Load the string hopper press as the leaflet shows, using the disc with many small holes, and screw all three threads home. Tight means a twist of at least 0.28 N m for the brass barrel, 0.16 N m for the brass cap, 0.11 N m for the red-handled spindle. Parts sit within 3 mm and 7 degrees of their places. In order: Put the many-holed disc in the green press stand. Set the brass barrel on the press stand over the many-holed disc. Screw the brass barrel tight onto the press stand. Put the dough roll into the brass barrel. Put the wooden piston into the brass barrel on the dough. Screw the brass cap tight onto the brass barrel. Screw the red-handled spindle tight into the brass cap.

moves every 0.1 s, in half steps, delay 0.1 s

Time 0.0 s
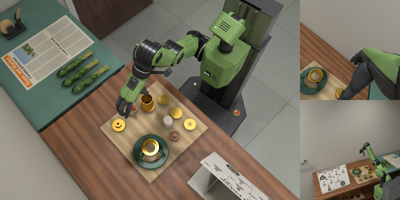C565 R478727358501600499431500428096t515488623i521606624m504606625r487607622e512739417

hold
R500498500
R500492500e500494500
R500486500e499488499
R500480500e499480499
R500474500e500474500
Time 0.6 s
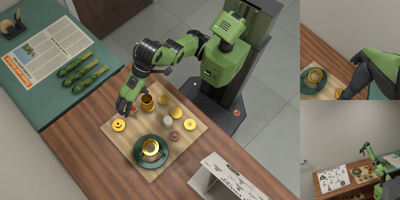C565 R478725358501600499431500428096t515488623i521606624m504606625r487607622e512738417

R500466500e500466500
R500460500e501458501
R500454500e507448507
R500448500e512438514
R501446499e512438514
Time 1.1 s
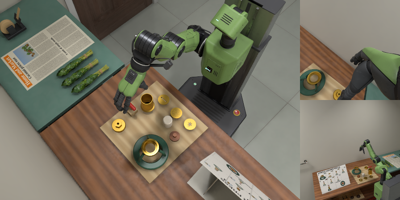C565 R478715358501600499430500428096t515488623i521606624m504606625r487607622e513728418

R501446499e509444508
R500450497e504450504
R499452499e501452501
R499454499e500456500
R499452499e501454501
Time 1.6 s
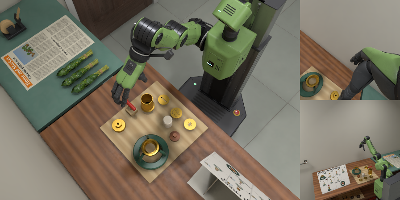C565 R478702358500600499430499428096t515488623i521606624m504606625r487607622e514713419

R499452499e501454501
R500452500e500454500
R501452499e500456500
R500452497e501454501
R500452497e501452501
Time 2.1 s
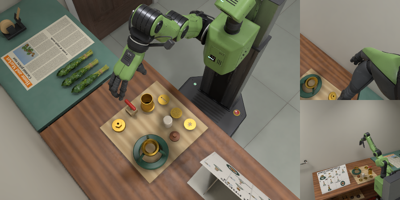C565 R478689358500600499430499428096t515488623i521606624m504606625r487607622e514700419

R500450500e501452501
R500452500e499456499
R499452499e500456500
R499454499e501454501
R499452499e503452503
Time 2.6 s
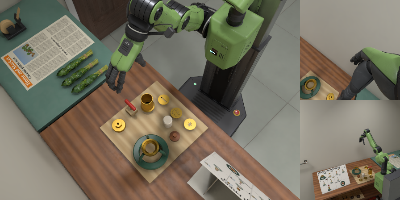C565 R478677358500600499430499428096t515488623i521606624m504606625r487607622e514688419

R500450500e503452503
R501452499e499458499
R500454497e499458499
R500454497e500456500
R500452500e500454500
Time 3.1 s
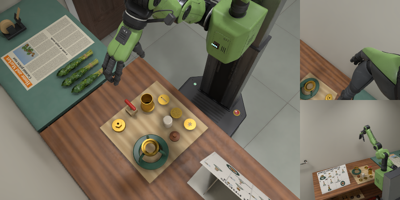C565 R478664358500600499430499428096t515488623i521606624m504606625r487607622e514676419

R500450500e503452503
R500452500e501452501
R499450499e503452503
R499454499e499456499
R499454499e499458499
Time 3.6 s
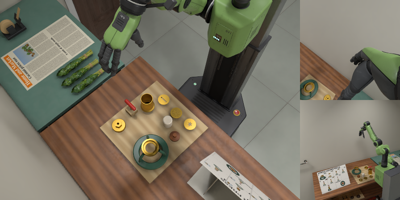C565 R478652358500600499430499428096t515488623i521606624m504606625r487607622e514663419

R500452497e501454501
R501450499e503452503
R501452499e501454501
R500454500e499456499
R499454499e499456499
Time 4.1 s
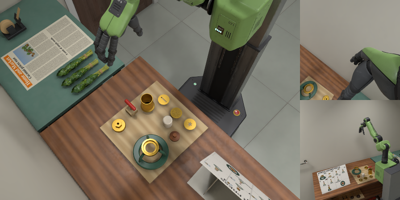C565 R478641358500600499430499428096t515488623i521606624m504606625r487607622e514650419

R499456499e496460496
R500460500e490472488
R500468500e487480485
R500476500e493482493
R500484500e499484499
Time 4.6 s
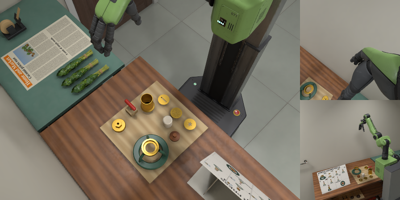C565 R478629358501600499431500428096t515488623i521606624m504606625r487607622e512641417

R501488501e500488500
Re500494500
hold
hold
hold
R500494500e500494500
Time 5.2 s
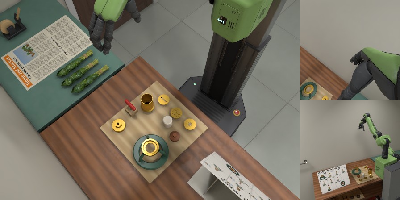C565 R478627358501600499431500428096t515488623i521606624m504606625r487607622e512639417

R500480500e500482500
R500464500e500466500
R500450500e507446507
R500444500e515430516
R501442501e515432516
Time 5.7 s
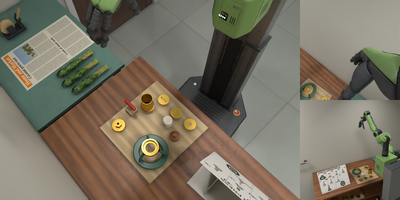C565 R477619358501600499430500428096t515488623i521606624m504606625r487607622e513632417

R503448500e506446505
R500452497e500454500
R498462496e493468490
R497474497e484490482
R499490499e490502488
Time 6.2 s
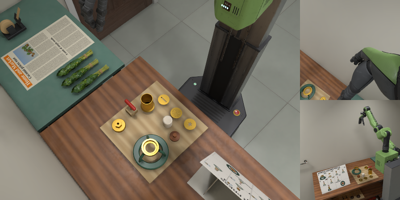C565 R478607358501600499430500428096t515488623i521606624m504606625r487607622e514618418

hold
hold
hold
hold
B500500503
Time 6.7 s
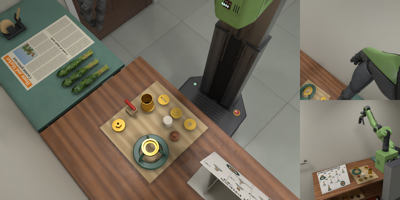C565 R478606358501600499431500428096t515488623i521606624m504606625r487607622e512618417

B500500513
B500500530
R503500497 B500500547
R506500494 B500500559
B500500566
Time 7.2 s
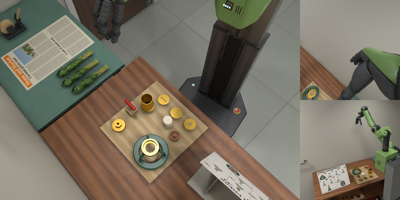C565 R488606348501600499438500421096t515488623i521606624m504606625r487607622e515618411

R505500496 B500500568
B500500563
B500500554
R498498504 B500500540
B500500524
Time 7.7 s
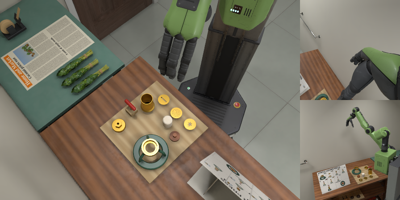C565 R516606328501600499457500410096t515488623i521606624m504606625r487607622e528618396

R496500505
hold
R495500503
hold
hold
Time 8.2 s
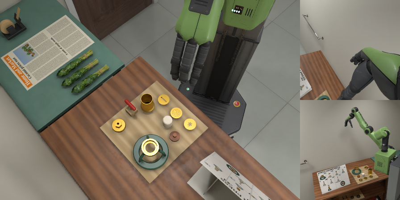C565 R518606326501600499460500409096t515488623i521606624m504606625r487607622e531618393

hold
hold
Ri498500500m500488501r500494501
Ri496500500m500457488r500467498
Ri495500500m501442464r502439474
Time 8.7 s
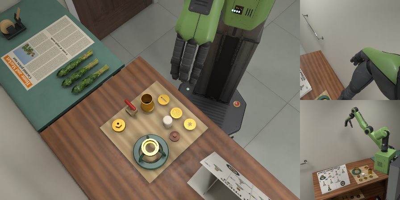C565 R518606326501600499460500409096t515488623i520606624m504598626r487602622e530618393

Rm502458455r502446453
Ri498500500m502482467r504473451
Rm501496486r501493474
Rm500498493
Rr500500496
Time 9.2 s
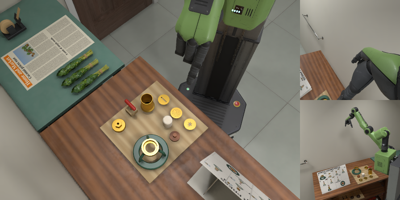C565 R519606326501600499460500409072t515488623i515605624m506544578r490540570e531618393

R497506495t500507501i500493501m500500497r500501496
R495518485t500512501i500489501
R487534471499498498500t500513501i500487501
R479552459t500505501i500495501
R473568451499498498500t500515501i500485501m500500498r500500498
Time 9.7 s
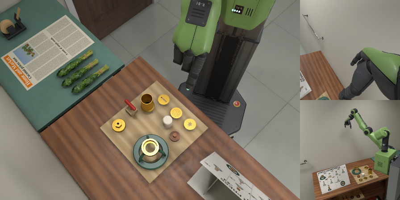C565 R517611322502600499460500408053t515500624i515593625m506544574r490540566e529622391

R473582451499496498500t500502500i500498500m500500499r501500500
R475592452496496497500t500512500i500489500m500500499r500500499
R478596453496496497500t500497499i500505499m500500501r500500501
R479598459t500497499
R478598466497498499500
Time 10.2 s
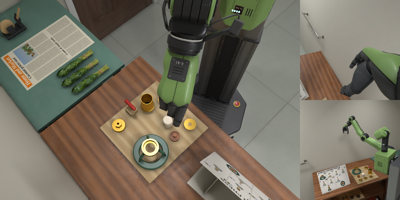C565 R511632310504600497463499407039t515510625i515583626m506544573r490540565e523644379

R480602474496498500500
R485606483496498500500
R489608492497498499500
R491608500497498499500
R492608511
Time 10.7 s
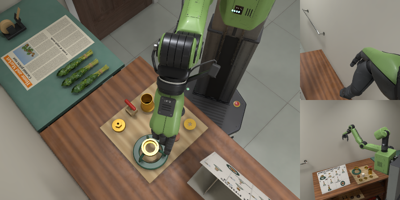C565 R506662304505600494465496406047t515505624i515590625m506544574r490540566e520672374

R491610522497500499500
R493608530
R496606536
R500602540
R504598543
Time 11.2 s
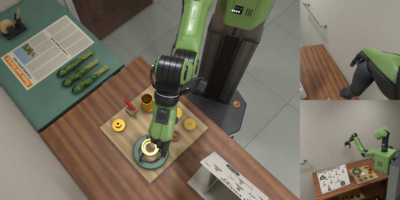C565 R504691311506599491465494406047t515505624i515590625m506544574r490540566e521703379

R508598547
R508598552
R508596556
R509594558503500501500
R510590560
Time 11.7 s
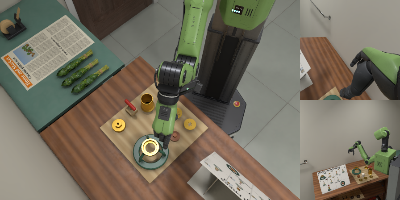C565 R506717325505600492465494406047t515505624i515590625m506544574r490540566e525728392

R512590563503500501500
R513588565503502501500
R513584565
R514582567503502501500
R515580569
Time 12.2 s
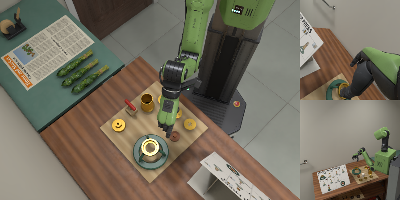C565 R509740342504600493464495407047t515505624i515590625m506544574r490540566e532747413

R515580569504500503500
R515580569505502502500
R515580569
R516580571503502501500
R516578571504502503500
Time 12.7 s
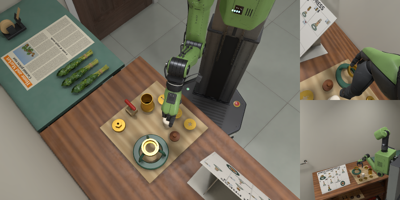C565 R513762361503600496463497407047t515505624i515590625m506544574r490540566e540758438

R517578572
R516576571504502503500
R515572564
R513564552503500501500
R510556537
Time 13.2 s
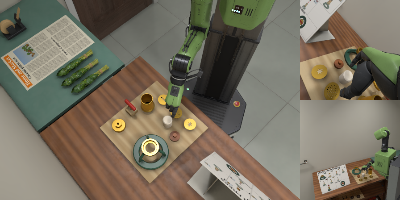C565 R517782379501600498462499408047t515505624i515590625m506544574r490540566e547759464

R506544521502500499500
R503530505
R501518497
hold
R499500498
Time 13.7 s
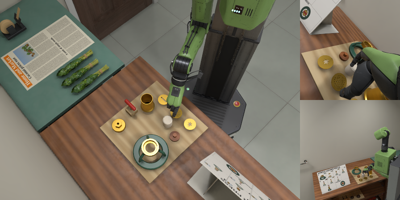C565 R518790382501600499462500408047t515505624i515590625m506544574r490540566e550758472

hold
hold
R501510502
R503522505
R503534505
R501538502
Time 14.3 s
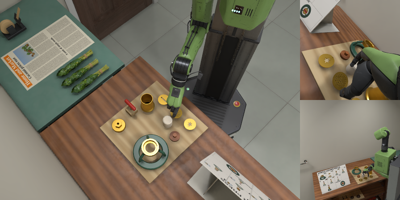C565 R518793383501600499462500408047t515505624i515590625m506544574r490540566e550758472

R501540502
R501538502
R501534502
R501526502
R500520500
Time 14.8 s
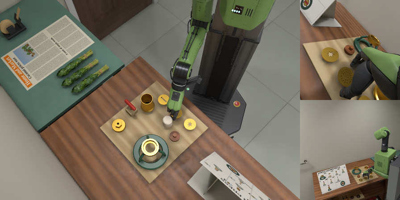C565 R519803383501600499462500408047t515505624i515590625m506544574r490540566e550758473

R499514498
R499506498
hold
R500500500500500500500
hold
Rt500505500i500495500
R499500498t500506500i500494500
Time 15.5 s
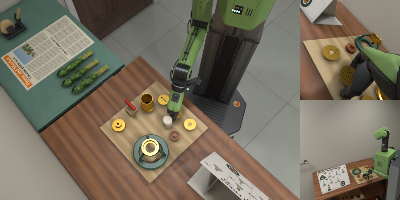C565 R519806383501600499462500408047t515505624i515589625m506544574r490540566e550758473

R498500496t500506500i500494500
R498500496t500505500i500494500
R498500496t500504500i500495500
Rt500503500i500495500
Rt500501500i500498500
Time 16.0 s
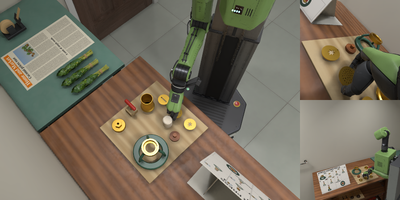C565 R518806382501600499462500408036t515512624i515581625m506544574r490540566e550758473

Rt500503500i500496500m500500498r500500498
Rt500505500m500500497r500500497
Ri500495500m500500497r500500497
Rm500500497r500500497
Rm500500497r500501498
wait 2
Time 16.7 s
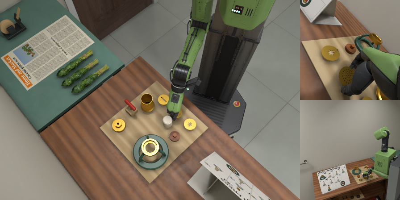C565 R518806382501600499462500408035t515512624i515580625m506544569r490541561e550758472

R500492500
R500480500
R500464500
R502450499
R498434496
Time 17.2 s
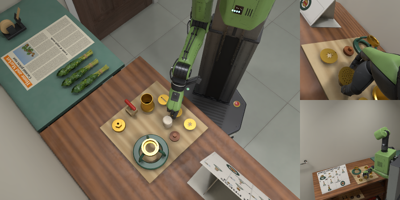C565 R518800382501600499462500408035t515512624i515580625m506544568r490541561e550758473

R492426488
R475438464500504500500
R457458437500506500500
R446474420500508500500
R443482415500508500500
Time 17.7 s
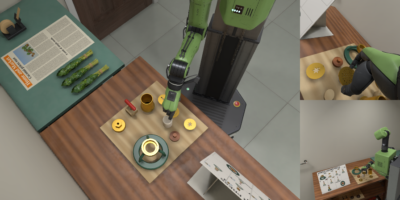C565 R512785373501600499459499409035t515512624i515580625m506544568r490541561e544759463

R444486416500508500500
R445484418500508500500
R444484416500508500500
R443484415500506500500
R447486422498506501500
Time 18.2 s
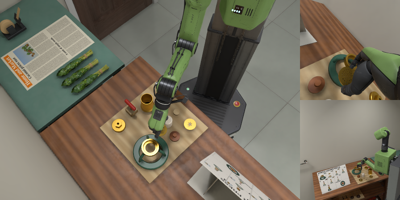C565 R497782350502600500452500412035t515512624i515580625m506544568r490541561e531757440

R452490432498506501500
R466502450
R476512463
R486516478
R493514490
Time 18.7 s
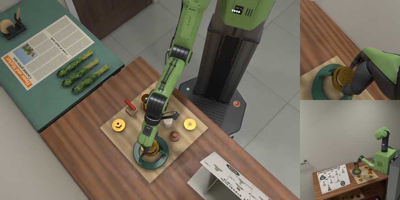C565 R488782335501600499450500414035t515512624i515580625m506544568r490541561e523751424

R497510499
hold
hold
hold
R501502502
R501506502
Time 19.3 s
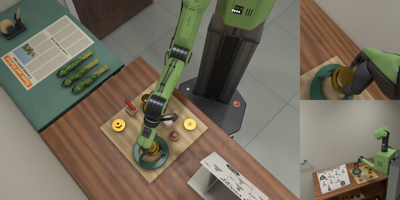C565 R487784335501600499450500414035t515512624i515580625m506544568r490541561e522751423

R501508502
R501506502
hold
hold
hold
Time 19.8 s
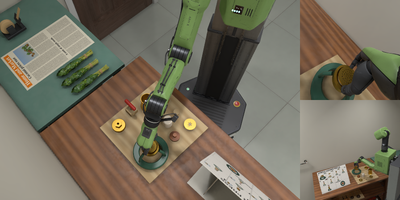C565 R487785335501600499450500414035t515512624i515580625m506544568r490541561e523751424

R500500500t500502500i500498500
Rt500499500i500499500
Rt500498500i500502500
Rt500497500i500503500
Rt500497500i500505500
Rt500491500i500510500m500500502r500499502
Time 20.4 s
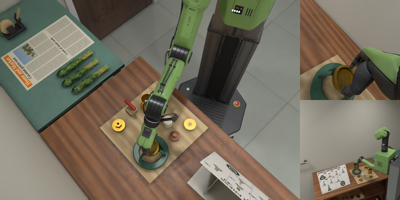C565 R487785335501600499450500414038t515510624i515582626m506544568r490541561e523751424

Ri500509500m500500504r500499503
Rm500500504r500499504
Rm500500503
Rm500500502
hold
hold
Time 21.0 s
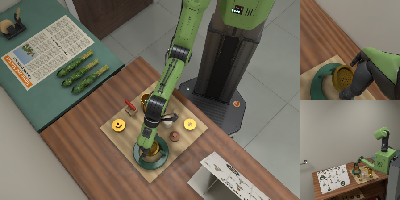C565 R487785335501600499450500414052t515501624i515592626m506544574r490540566e523751424

R501496502
R501488506500502500500
R499482521500504500500
R497478538500506500500
R494482559500510500500
R493488580500514500500
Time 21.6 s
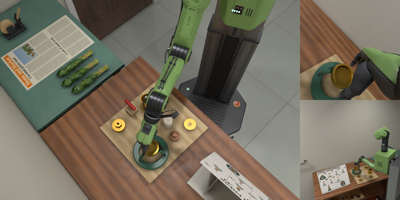C565 R487782339501600499447499415052t515501624i515592626m506544574r490540566e522752427

R494492598502518499500
R492492607502522499500
R491494610500524500500
R495494610500524500500
R496494607502522499500
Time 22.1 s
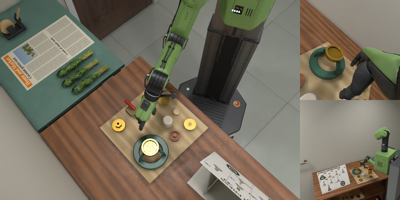C565 R485779364501600498433499425052t515501624i515592626m506544574r490540566e520757450

R496496598502522499500
R496500585502520499500
R496506567500514500500
R495510547500508500500
R497512529502504499500
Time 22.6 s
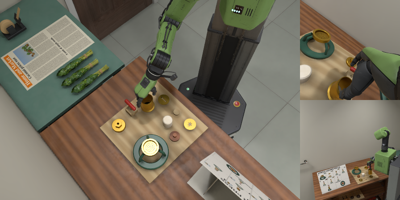C565 R484779389501600498421499439052t515501624i515592626m506544574r490540566e514753475

R498508514502502499500
hold
hold
hold
R502508499500498500500
R504518498500496500500
